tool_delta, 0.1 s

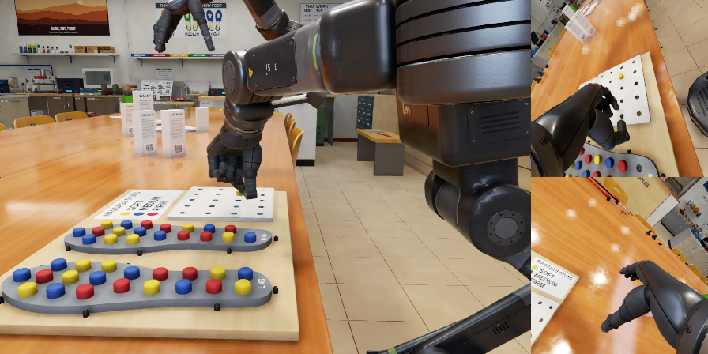R -181 -93 900, 0 100 0, -100 0 6, 96, tips 15 -12 123, 21 106 124, 4 106 125, -13 107 122, -28 104 102. L -36 179 623, 0 100 -1, 34 -1 -94, 12, tips 17 -28 106, 18 -66 108, 6 -44 74, -10 -40 66, -21 -39 60. Camera 230, 0 22 97, 100 -1 0

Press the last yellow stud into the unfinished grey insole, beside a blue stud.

R500500500500500500500 L513448500500500494501t500500500i500500500m500500500r500499499l500500500
